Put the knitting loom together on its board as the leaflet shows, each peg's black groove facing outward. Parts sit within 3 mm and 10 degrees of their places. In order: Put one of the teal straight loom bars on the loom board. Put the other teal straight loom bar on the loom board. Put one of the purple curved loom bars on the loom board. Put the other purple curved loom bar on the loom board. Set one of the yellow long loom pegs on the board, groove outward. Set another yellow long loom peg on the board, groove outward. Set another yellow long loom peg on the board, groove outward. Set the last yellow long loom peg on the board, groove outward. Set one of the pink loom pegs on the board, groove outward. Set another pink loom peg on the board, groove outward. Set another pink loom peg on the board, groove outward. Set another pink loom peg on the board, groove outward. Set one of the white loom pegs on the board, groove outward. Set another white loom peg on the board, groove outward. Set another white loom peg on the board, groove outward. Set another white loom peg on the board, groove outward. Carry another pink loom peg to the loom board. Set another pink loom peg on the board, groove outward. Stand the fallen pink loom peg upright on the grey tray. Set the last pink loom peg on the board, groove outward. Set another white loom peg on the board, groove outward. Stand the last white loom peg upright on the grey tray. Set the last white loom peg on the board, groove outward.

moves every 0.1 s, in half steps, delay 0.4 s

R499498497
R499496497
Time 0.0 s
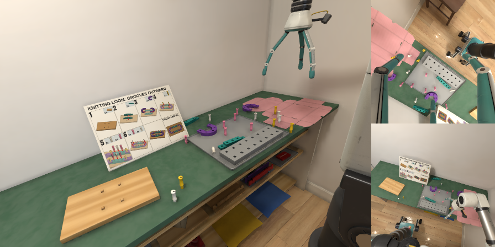C526 R598541422500600500424500435175t500404700i583548700m417548700e673466374

hold
Re502506497
Re502512497
Re502516497
Re500518496
Re500522496
Re500528496
Re500532496
Re499534497
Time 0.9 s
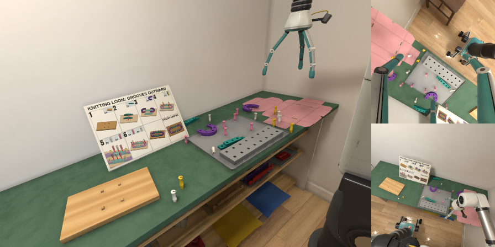C526 R598540422500600500424500435175t500404700i583548700m417548700e673469374

R498496496e498538499
Re498540499
R498496496e497544501
R499496497e497546501
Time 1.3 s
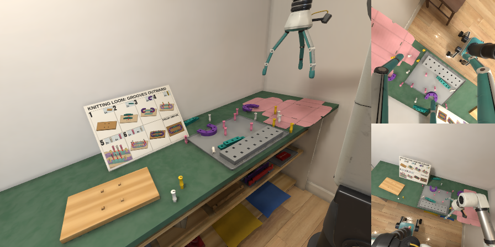C526 R598540422500600500424500435175t500404700i583548700m417548700e673475374

Re496548502
Re495548504
Re495546504
Re494542503
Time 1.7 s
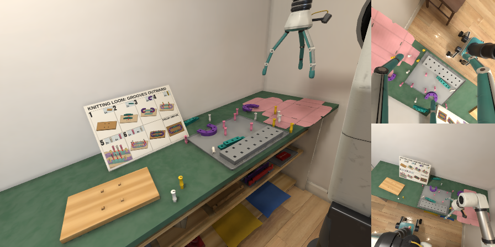C526 R598540422500600500424500435175t500404700i583548700m417548700e672482374

Re494542503
Re494542503
Re493542505
Re491540504
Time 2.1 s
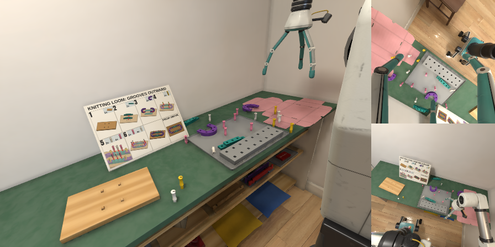C526 R598540422500600500424500435175t500404700i583548700m417548700e671491376

Re491540504
Re489538503
Re489538503
Re489536503
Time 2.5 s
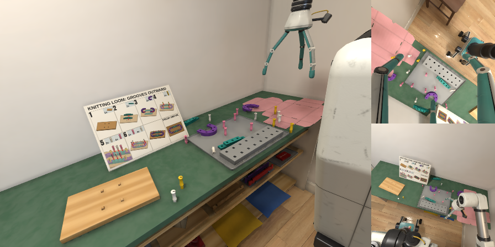C526 R598540422500600500424500435175t500404700i583548700m417548700e669498377

Re488534500
Re488532500
R499498497e489528498
Re490520497
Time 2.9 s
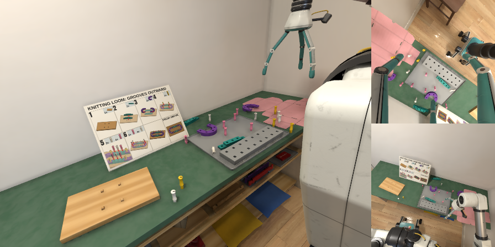C526 R598540422500600500424500435175t500404700i583548700m417548700e667504378

Re494514494
R500498496e495510493
Re494510494
R499500497
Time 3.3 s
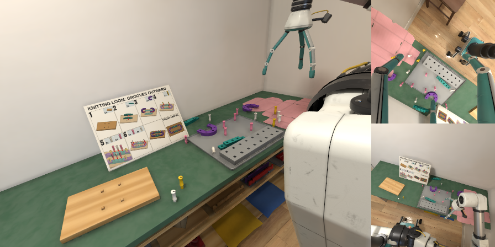C526 R598540422500600500424500435175t500404700i583548700m417548700e664508378

Re497508498
hold
hold
hold
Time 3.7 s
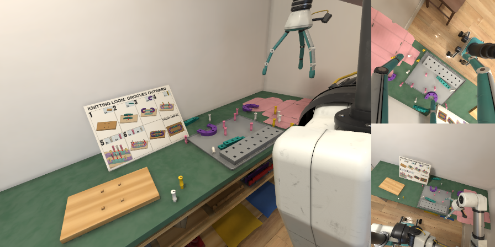C526 R598540422500600500424500435175t500404700i583548700m417548700e663508376

hold
B500500501
B499498509
B498495525
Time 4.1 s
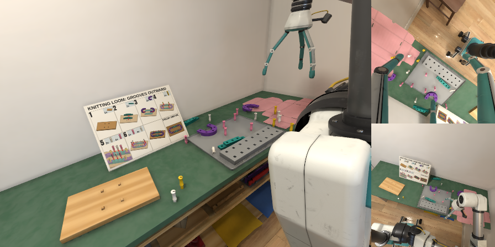C526 R598540422500600500424500435175t500404700i583548700m417548700e663508376

B497492542
B496489556
B495488565
R500498497 B495487568
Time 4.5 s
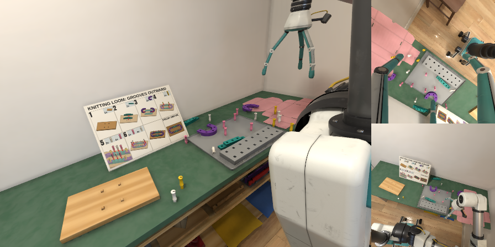C526 R596540422500600500425500434175t500404700i583548700m417548700e661508379

B495488565
B496489557
B497492545
B498495529
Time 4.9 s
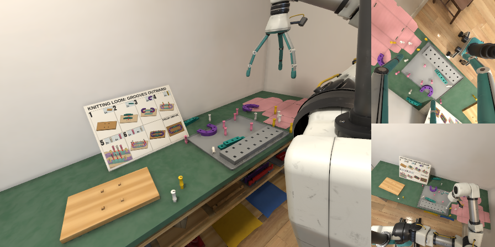C526 R581541428500600500435500424175t500404700i583548700m417548700e652508393

hold
hold
hold
hold
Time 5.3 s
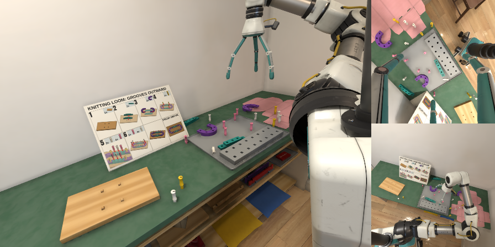C526 R560541432500600500450500413175t500404700i583548700m417548700e635508410

hold
hold
hold
hold
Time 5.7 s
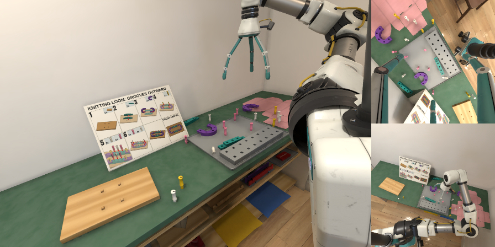C526 R559540431500600500451500413175t500404700i583548700m417548700e635508410

R500498497
R500502500498498501500
R501508504497496503500
R501516510495494504500
R499526514495490507500
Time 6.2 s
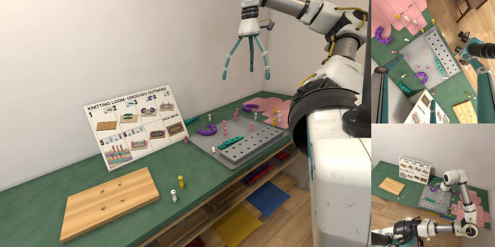C526 R559541432500600500451500413175t500404700i583548700m417548700e635508410

R496534517492488509500
R490542519491484511500
R484550521491480511500e496562527
R477558522491476511500e490568532
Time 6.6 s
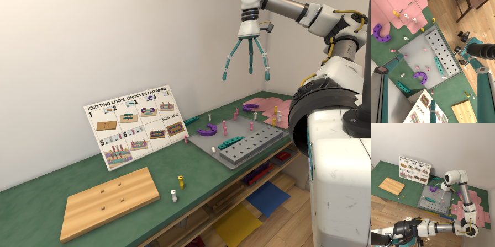C526 R559543433498600497454497411175t500404700i583548700m417548700e636512412

R468562521489472512500e483572535
R457564520490468513500e474572537
R446566517492464512500e465568540
R435566513495460512500e458566540
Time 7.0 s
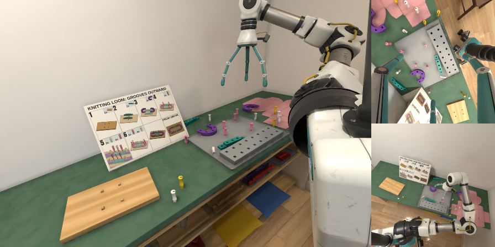C526 R556552437492599491465488407175t500404700i583548700m417548700e635522417

R426562505496456511500e445558543
R418558501499454511500e438548544
R409550498502452509500
R407544495505450506500
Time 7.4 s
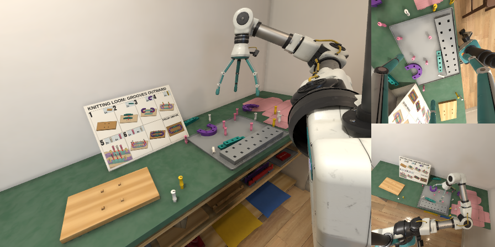C526 R547564440487598483486481403175t500404700i583548700m417548700e630535424

R407536489508450506500
R409528488511450504500
R412520488514452504500e422504529
R417512489516454500500e430474522
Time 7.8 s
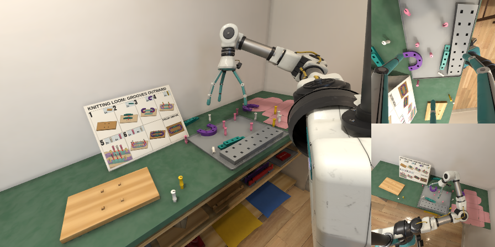C526 R532574441488597479515481403175t500404700i583548700m417548700e617542431

R427504491517456499500e442452515
R434498493517460499500e442452512
R444496495519464497500e450460508
R451494497519468497500e453466506
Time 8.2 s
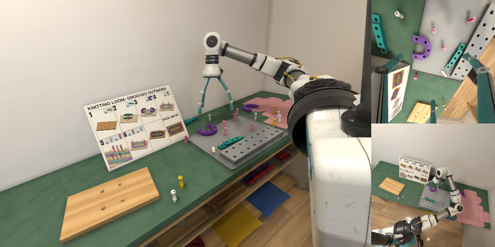C526 R516579439492598482543487411175t500404700i583548700m417548700e602544437

R460490499516472497500e461468504
R470488499513476497500e467470501
R477490501513482497500e474476501
R483492501512488498500e484482500
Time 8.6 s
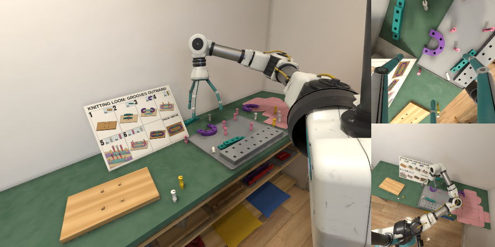C526 R506579440497600491563495422175t500404700i583548700m417548700e592536439

R490494498507492499500
hold
R497496497
R500496497
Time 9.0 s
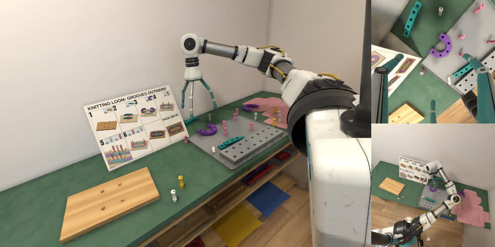C526 R501577441500600499572499430175t500404700i583548700m417548700e587531439

hold
hold
hold
hold
hold
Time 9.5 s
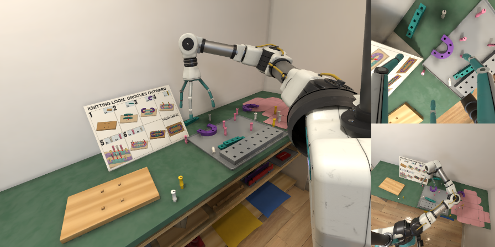C526 R501577441500600500573500432175t500404700i583548700m417548700e586530439

R500496494
R500494494
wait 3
R513492481
R529490463t500503500i498499500m502499500
R551496439501500502500t500508500i493496500m507496500
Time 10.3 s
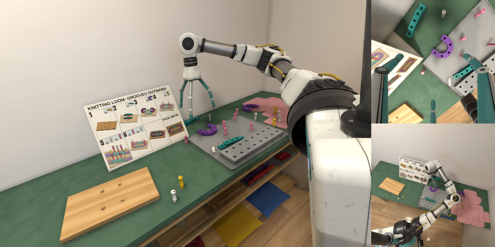C526 R501577440500600500573500432175t500404700i583548700m417548700e586530439

R566510429504500502500t500512500i490494500m510494500
R571540451507500505500t500511500i490495500m510495500
R566566489509500505500t500511500i491495500m510495500
R551588538511500507500t500511500i491495500m510495500
R533594574511500507500t500511500i491494500m509494500
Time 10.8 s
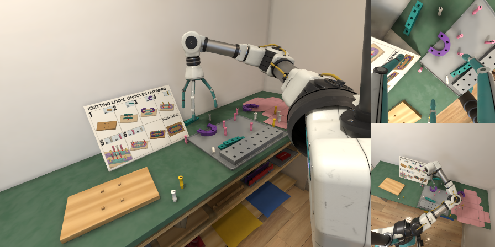C526 R506576434499600500573501432167t500410700i578545700m422545700e592532438

R507586601511500507500t500511500i491494500m509494500
R486570617511500507500t500511500i491494500m509494500
R461550624t500511500i490495500m510495500
R446534626507500505500t500511500i490495500m510495500e453488516
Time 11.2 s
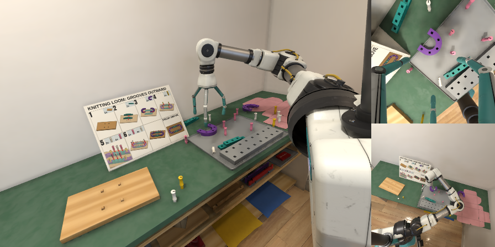C526 R516588434496600507573507432137t500426700i565538700m435538700e606539436

R434520626t500511500i490495500m510494500
R427508624t500511500i490494500m510494500
R424502621t500512500i490494500m510494500
R425502613504500502500t500512500i490494500m510494500
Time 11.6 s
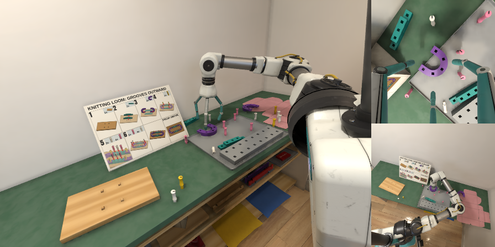C526 R513600455493599511573513432109t500440700i553531700m447531700e604541436

R440506590t500505500i490494500m509495500
R456508563t500505500i496497500m504497500
R476506533t500502500
Rt500509498i492495498m509495498
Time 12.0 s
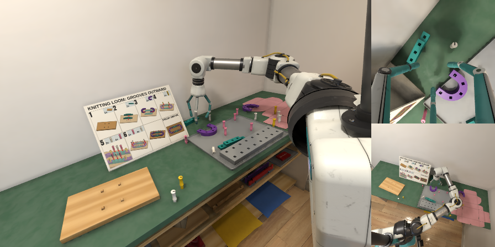C526 R501603477492599511572513432079t500455700i541524700m460523700e589537439

Rt500501500i498499500m502499500
hold
hold
R487504488
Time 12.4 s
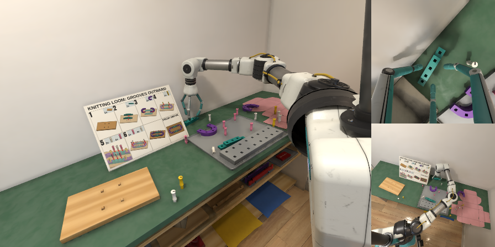C526 R494605488492599512572514433065t500462700i534519700m466519700e581537440

R475514479500502500500
R471528478
R479536484500502500500
R491538489
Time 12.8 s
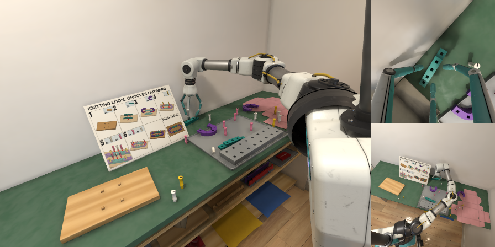C526 R493605488491599513572515433061t500463700i532518700m468518700e581537440

R498536494
R500524497
hold
hold
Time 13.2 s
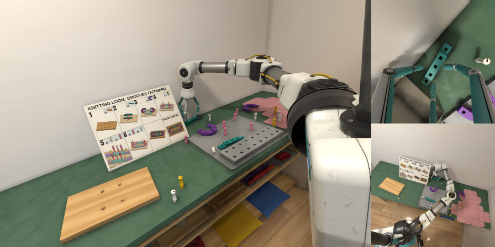C526 R489610486492599513572515432061t500463700i532518700m468518700e578539440

Rt500503500i497499500m503499500
Rt500509500i492496500m508496500
Rt500513500i489494500m511494500
Rt500512500i489494500m511494500
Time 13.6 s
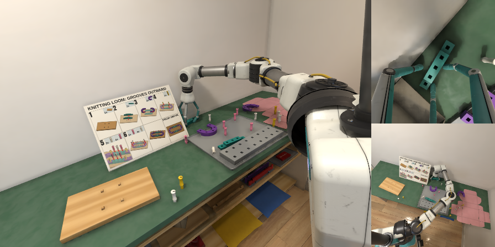C526 R489615485492599513572515432061t500463700i532518700m468518700e578540441

Rt500505499i494497499m505497499
Rt500508498i490494497m510494497
Rt500510497i489492496m511493496
Rt500510497m509493497
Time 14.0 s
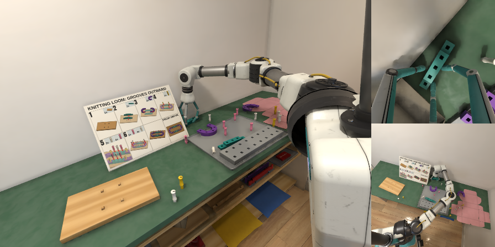C526 R489615485492599513572515432041t500474700i523514700m477514700e578540441

Rt500512497i494492498m506493498
Rm503493499
Rt500511498i495491498
hold
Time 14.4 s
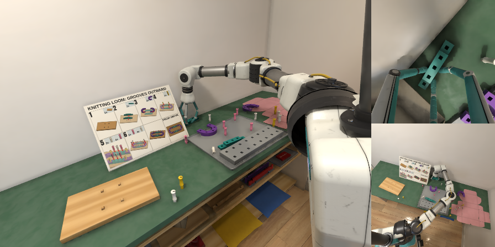C526 R489615485492599513572515432028t500476699i516512698m485511698e578540441

R502492496t500511497m503492498
R502470496i497491498m502492499e499488498
R502440496t500510497i499491498m500493499
R500402494t500509497
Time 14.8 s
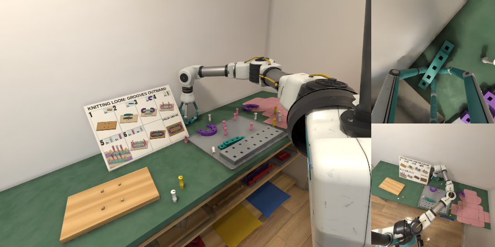C526 R489615485492599513572515432028t500477699i515511699m485511698e578540441

R507382486t500510497
R525390458t500512497i497491498m501492499
R548414426
R569448395
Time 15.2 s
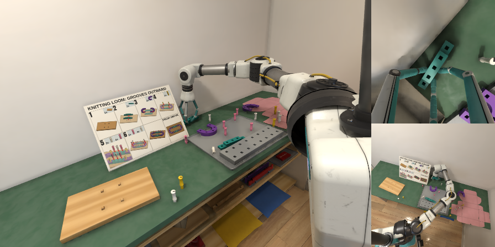C526 R489609485491599513572515432028t500476700i516511699m485510698e578537440

R579474376
R569490361499502498500
R549496349497504500500
R512498343497506500500e519498497
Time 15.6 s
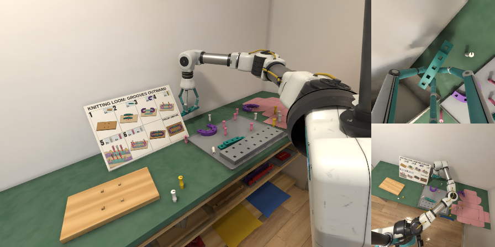C526 R494592478491599513572516432028t500476699i516510698m485510698e586534439

R483498342496506498500e478484502
R454498345497508497500e440474509
R436500350497508497500e411468509
R422500357496510498500
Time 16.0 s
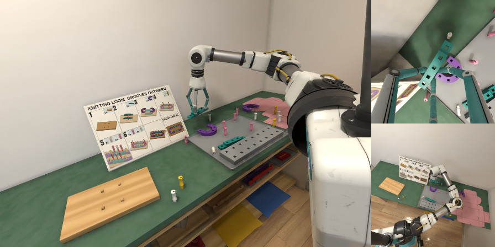C526 R504590454491599514570516431028t500476699i516510698m485510698e598536438

R413498362497510500500
R407498367497510500500
R402498371497510500500e361466484
R400498375497510500500e356468472
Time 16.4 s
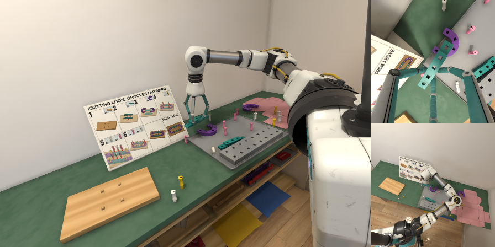C526 R496590428493599514567515428028t500476699i516510698m485510698e584530439

R399496376497510500500e360472464
R399496376497510500500e358478452
R397498375498510501500e360482442
R397498375498510501500e364484431
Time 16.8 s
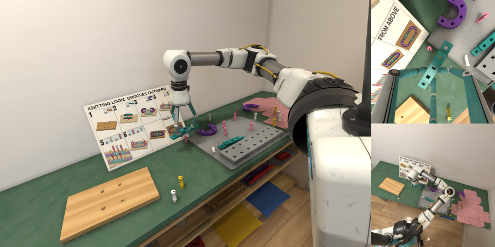C526 R480590406494599513563514423028t500476699i516510698m485510698e559524437

R397498378498510501500e370488423
R397496378498510501500e375492414
R397498378498512501500e383496408
R397498378498512501500
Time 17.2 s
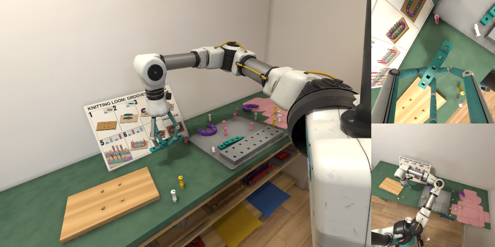C526 R464590387496599512558513420028t500476699i516510698m485510698e539521430

R397500377498510501500
R400504381498510501500
R409514388498508501500
R433542418
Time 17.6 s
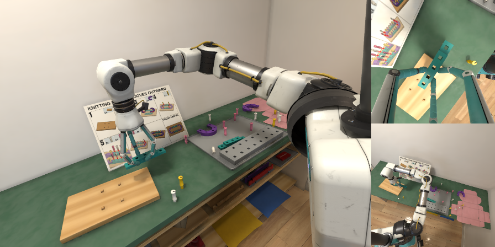C526 R443590364497599512552512416028t500476699i516510698m485510698e511518410

R462568451501504502500
R485580482
R495572494
R502544496
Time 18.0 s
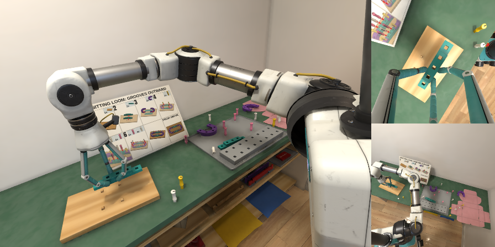C526 R428591346498599511548511413028t500476699i516510698m485510698e498519394

R503520497
hold
R500498497498500501500
R500498497
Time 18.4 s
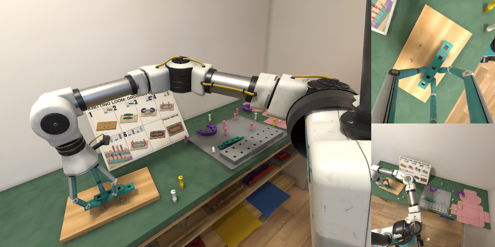C526 R423605340498599512546511412028t500476699i516510698m485510698e492527389

hold
hold
R500502494
R499506493
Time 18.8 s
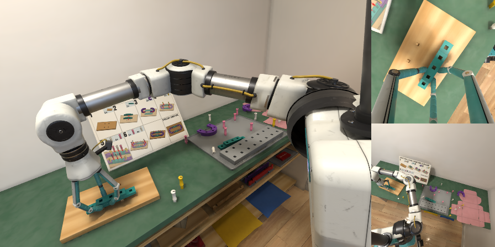C526 R423606340498599511546511412028t500476699i516510698m485510698e492528389

R498510491497502500500
R498510494t500513497m500492499
R500510497
R502508499
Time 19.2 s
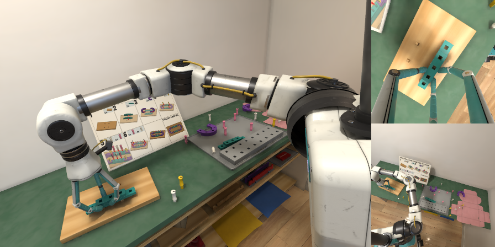C526 R423607339498599511546511412028t500476699i516510698m485510698e492528389

R500510497
R500506497
hold
hold
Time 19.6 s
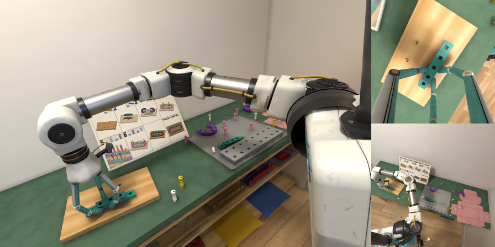C526 R422609339498600510545509411028t500476699i516510698m485509699e492529389

Ri498493499m501494499
Rt500506498i499496499m500497499
Rt500499500i501500500m499500500
Ri501500500m499500500
Rt500499500i502501500m498501500
Rt500498500i502501500m497501500
Rt500497500i504501500m496501500
Rt500496500i506503501m493503501
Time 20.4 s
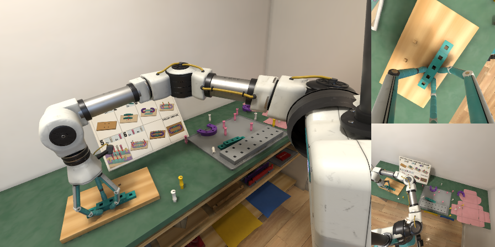C526 R422610339498600510545509411031t500473700i517511698m484510698e492530389

Rt500499500i506502501m494503501
Rt500501500i504502501
Rm498501500
R506484500500498500500
R514460507500496500500i501500500
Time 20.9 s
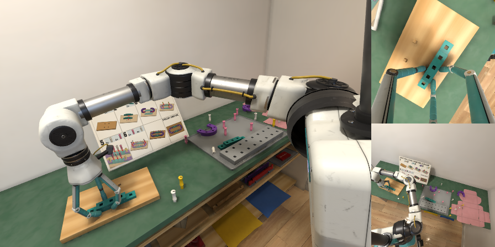C526 R422610339498600510545509411042t500470700i523514699m477513699e492530389

R540444529500488500500t500496500i504502500m496502500
R573446559499480498500
R602462584499472496500t500497500
R618480597498466494500
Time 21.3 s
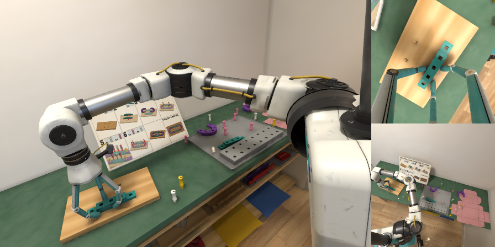C526 R423608339498600509546509412044t500471700i524514700m476514699e493529390

R623492600498464494500e607498614
R625496599498464494500e618500610
R625496599498464494500
R625498599498464494500
